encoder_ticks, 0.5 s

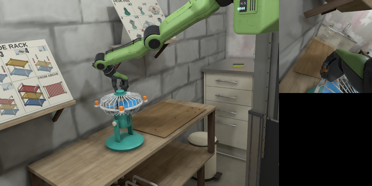R joints 41 41 24 -99 135, 357 -623 244, -1 -9 -100, -99 -16 3, 7, tips 15 36 124, 24 59 125, 6 58 125, -10 43 56. Torso joints 942. Base. Camera 865 608 613, -44 -86 -27, -88 47 -7
2516,2518,2316,924,3588,7,15,36,124,24,59,125,6,58,125,-10,43,56,942,0,0,2048

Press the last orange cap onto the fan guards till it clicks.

2518,2523,2333,897,3590,11,15,33,124,24,61,125,6,60,125,-10,43,56,943,0,0,2048
